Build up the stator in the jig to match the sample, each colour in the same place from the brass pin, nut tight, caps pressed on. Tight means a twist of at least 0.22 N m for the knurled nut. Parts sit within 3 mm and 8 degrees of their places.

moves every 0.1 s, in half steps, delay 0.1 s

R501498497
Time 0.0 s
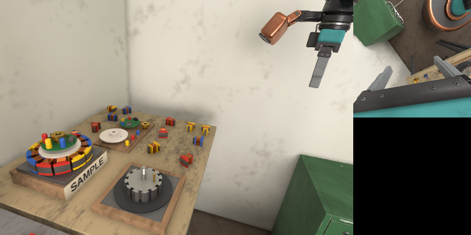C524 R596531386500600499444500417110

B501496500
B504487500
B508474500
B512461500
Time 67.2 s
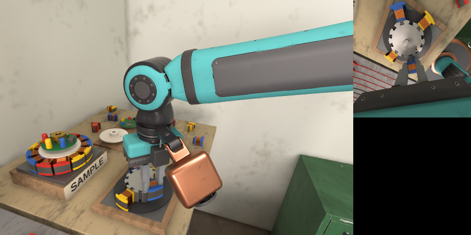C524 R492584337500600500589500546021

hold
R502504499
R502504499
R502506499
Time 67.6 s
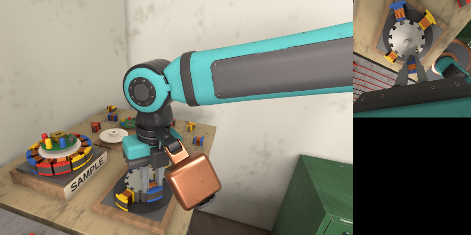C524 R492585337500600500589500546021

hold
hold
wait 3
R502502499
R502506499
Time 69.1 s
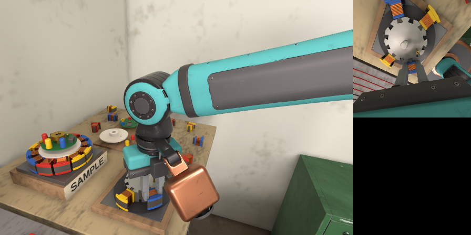C524 R492591337500600500589500546021

R502506499
R502504499
hold
hold
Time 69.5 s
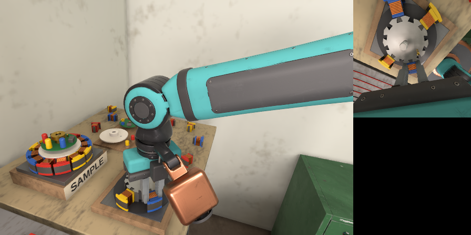C524 R492592337500600500589500546021

hold
R502498499500500500517
hold
hold
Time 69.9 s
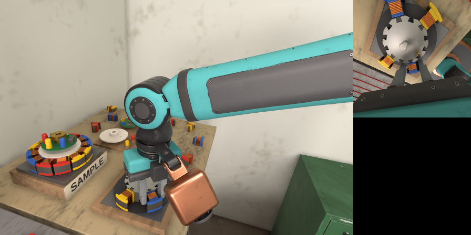C524 R492592337500600500589500546038

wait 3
R501486497
R501472497
R502448499500502500500
R504432505500504500505
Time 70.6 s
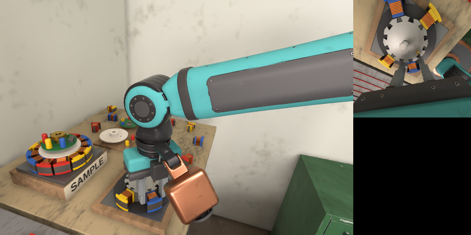C524 R492589337500600500589500546038

R513430521500516500500
R524440540500530500500
R535460555500542500500
R541478561500548500500
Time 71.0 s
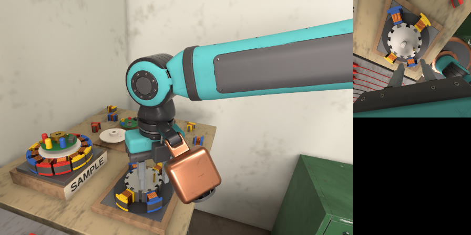C524 R494580341500600500593500538043

R542490563502548499500
R540496564502550499500
R538498563502550499500
R535500561502550499504
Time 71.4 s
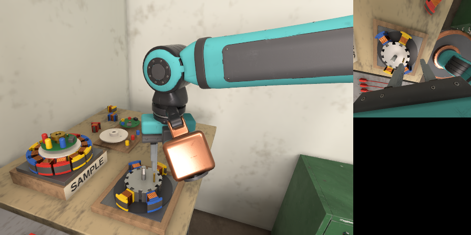C524 R501579352500600500600500509043

R532500560500550500500
R530498559500550500500
R527498558500550500500
R526496556502548499500
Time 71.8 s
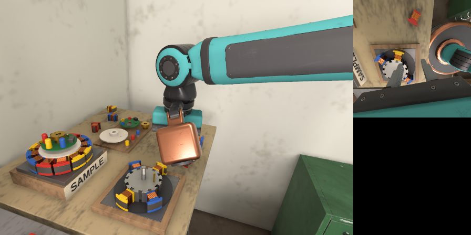C524 R505579361500600499598500481047

R525498557502548499500
R525498557502550499500
R525498557502550499500
R524498555502550499504
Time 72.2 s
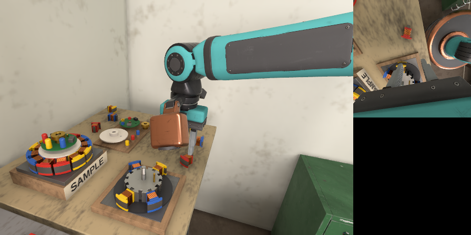C524 R509579371500600499590499456047

R524500555502548499500
R524506555500548500500
R522522551500542500497
R520538546500534500500
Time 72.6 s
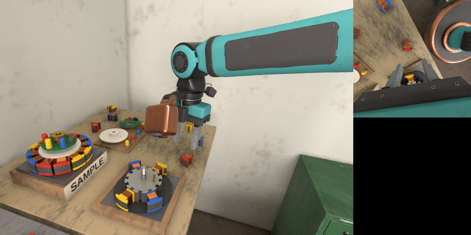C524 R512579378501600499577499436050

R517550532502522499500
R513552521
R509544512
R505534507
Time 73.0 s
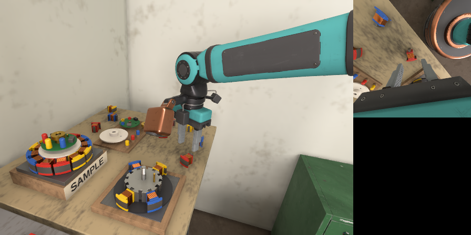C524 R515587383501600499569499427048

R504522505
R503514503
hold
hold
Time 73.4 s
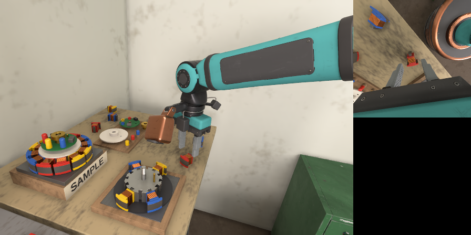C524 R515591384501600500569499427048

hold
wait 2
R503504501
R503510501
R503520503
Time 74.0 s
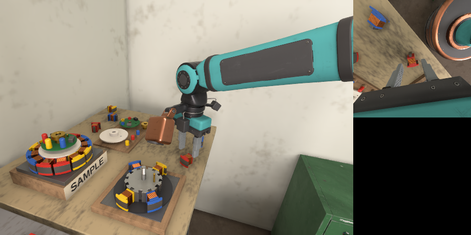C524 R515592385501600500569499427048

R505528502
R505528502
R503526501
R502518499
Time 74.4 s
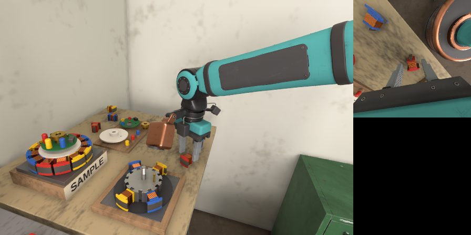C524 R516596385501600500569499427048

R501512497
hold
R502502499
hold
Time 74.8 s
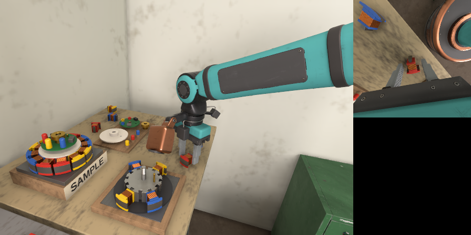C524 R516598385501600500569499427048

R500498500500500500460
R500498500500500500460
R499498498500500500467
hold
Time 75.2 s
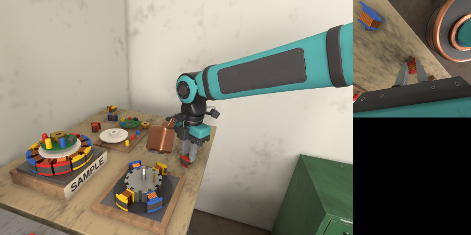C524 R516598385501600500569499427021

hold
R502498499
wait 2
R502488499
R501474497
R501452497
R499434496
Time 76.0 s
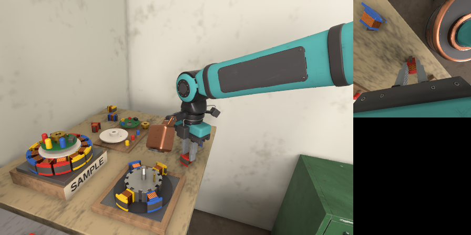C524 R516594385501600500569499427021

R485416489500508500500
R467410481500516500500
R442428467500526500500
R420452456500534500500
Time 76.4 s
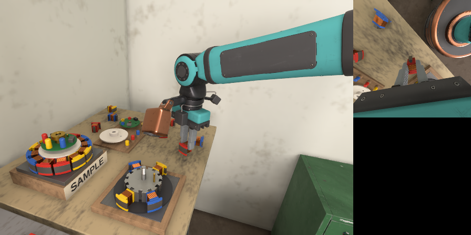C524 R512583383501600500564499423021

R407476449500540500500
R401486445499544503500
R398490443499546503500
R397490442499546503500
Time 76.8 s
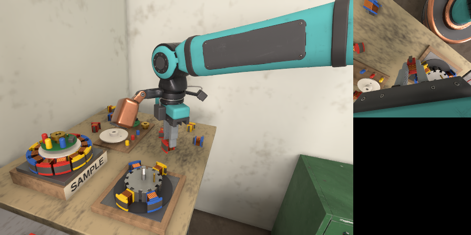C524 R495579374501600500542499409021

R400492438499546503500
R408492435501546502500
R422494428501546502500
R434494421501544502500
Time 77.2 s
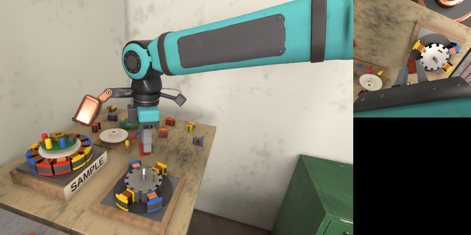C524 R482579365501600500521500402021

R448494422499540503500
R461496427498536501500
R471506443498528501500
R479516457498520501500
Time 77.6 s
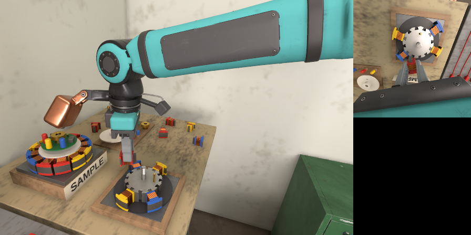C524 R475578354501600500501500400021

R485522474
R492522486
R495516493
R499510498
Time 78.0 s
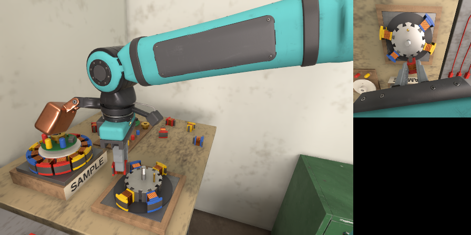C524 R473582351500600499496499400021

R499504498
R500502500
hold
hold
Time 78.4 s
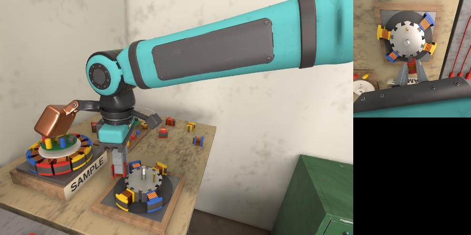C524 R472583351500600499496499400021

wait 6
R501498497
R501500497
R499502498
R499504498
R499504498
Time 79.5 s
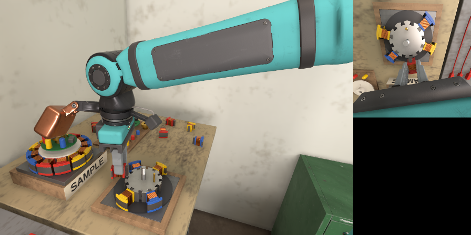C524 R472584350500600499496499400021

R501504497
R501504497
R502504499
R502506499
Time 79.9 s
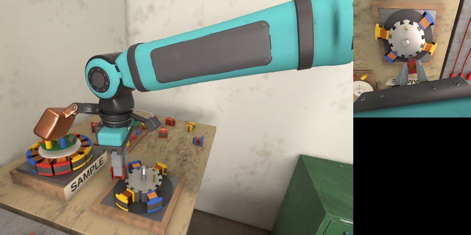C524 R472585350500600499496499400021

R502506499
hold
hold
hold
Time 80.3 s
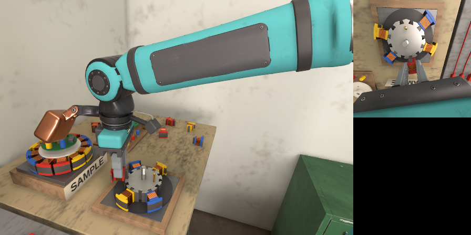C524 R472586350500600499496499400021

R502498499
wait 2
R502500499
R502504499
R502510499
R502514499
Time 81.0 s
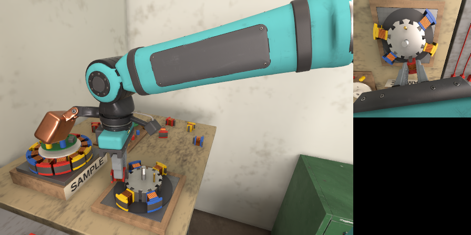C524 R472587350500600499496499400021

R502518499
R502518499
R502518499
R502518499
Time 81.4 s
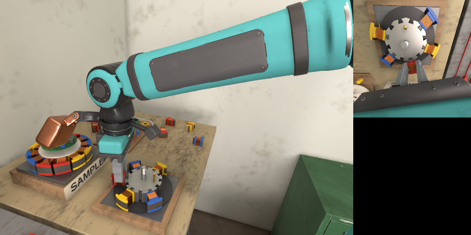C524 R472590350500600499496499400021

R502514499
R502510499
R502506499
hold
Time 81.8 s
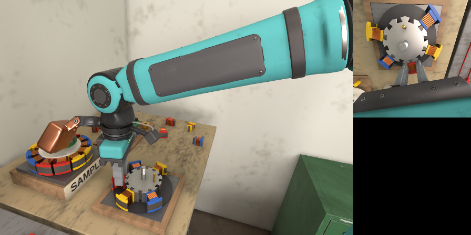C524 R472592350500600499496499400021

hold
hold
R502500499500500500517
hold
hold
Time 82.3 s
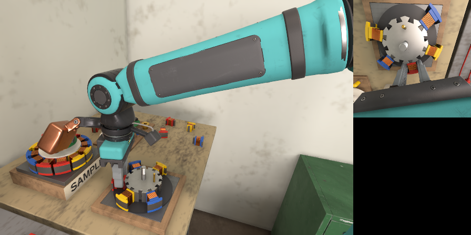C524 R472593350500600499496499400038

hold
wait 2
R500486500
R500470500
R500446500
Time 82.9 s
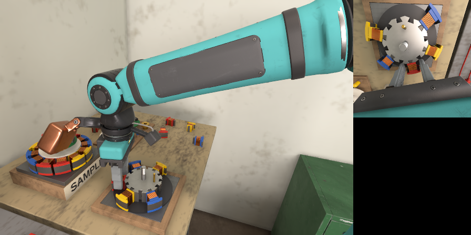C524 R472591350500600499496499400038

R500430506500504500504
R497428525500516500500
R493436548500530500500
R490458566500542500500
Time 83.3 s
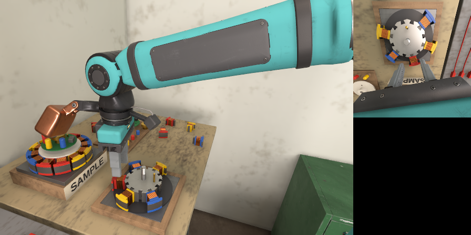C524 R471581353500600499490499401042

R489476575502548499500
R486488579502550499500
R486494579502550499500
R484496579500550500500
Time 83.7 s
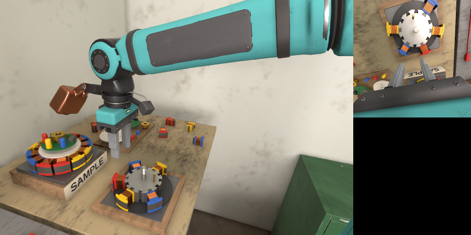C524 R469578365500600499464499407042

R485496581500550500500
R485496581502550499500
R487494581502550499505
R486496579502550499500
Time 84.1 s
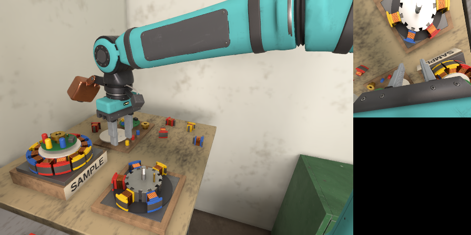C524 R466578378500600499440499420043

R482496580503550501500
R477498582503550501500
R468496583502550499500
R453498589500550500500
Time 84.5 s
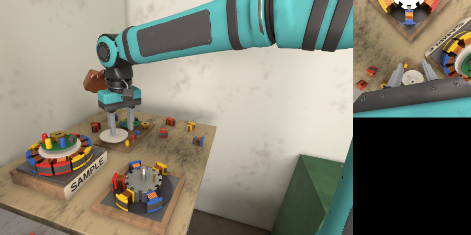C524 R462578392500600499418499442047

R438498593500550500500
R421500594500546500500
R410500593502544499500
R401502593502540499500
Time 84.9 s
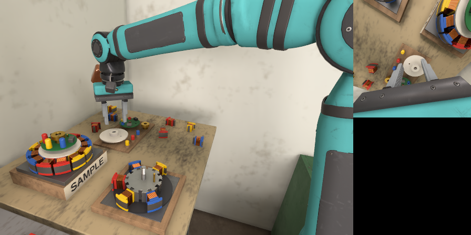C524 R452578405500600499407499462047

R399502592502540499504
R398502590501538502500
R401506588501538502500
R416524576501530502497
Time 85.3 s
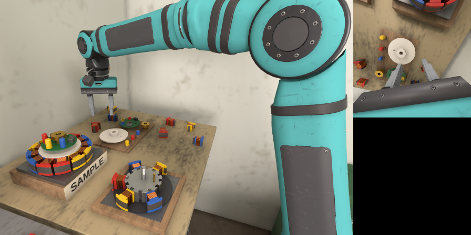C524 R436578419500600499401500483051

R436542562500522500500
R460554541
R478554526
R488544513503502501500
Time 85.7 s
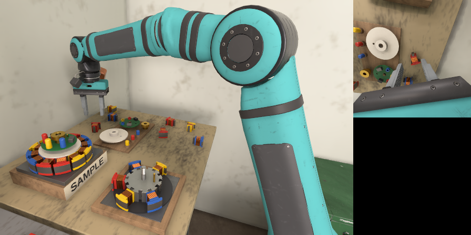C524 R427586427500600499400500492048

R494534507
R497522503
R499514503
R500506500500500500500
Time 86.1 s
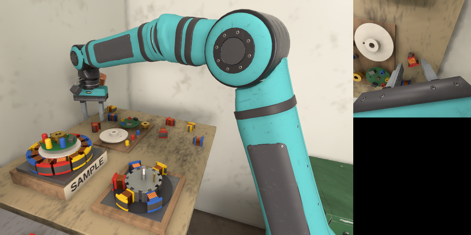C524 R426591429500600500400500493048

R500502500
R501500497
hold
hold
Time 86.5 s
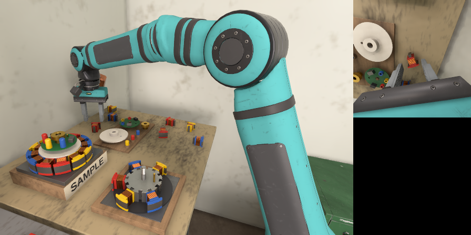C524 R426591429500600500400500493048

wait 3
R501502497500498500500
R503510497
R503520497500496500500
R503528497500496500500
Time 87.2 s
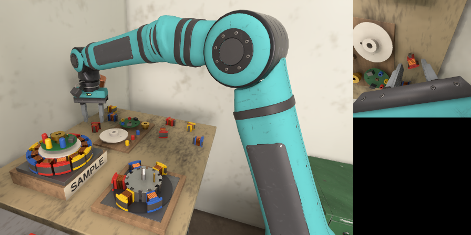C524 R426593428500600500400500492048

R503528497
R501524497
R501516497
R501510497
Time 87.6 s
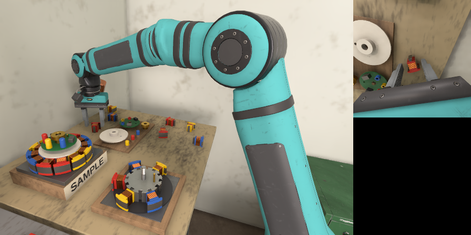C524 R426597428500600500400500490048

R502506499
hold
hold
R502498499500500500460
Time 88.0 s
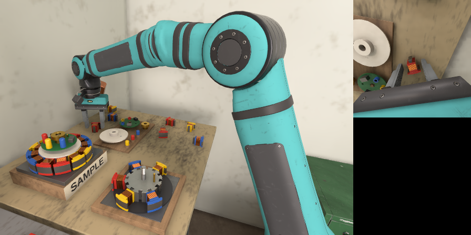C524 R426598428500600500400500490048

R501498497500500500460
R501496497500500500460
R499496498500500500476
hold
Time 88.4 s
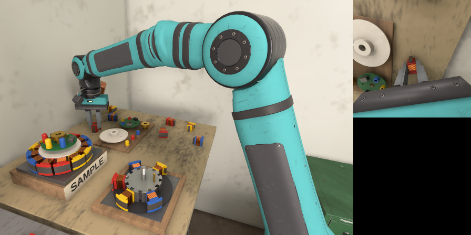C524 R426598428500600500400500490021

hold
R502498499
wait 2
R502484499
R502470499
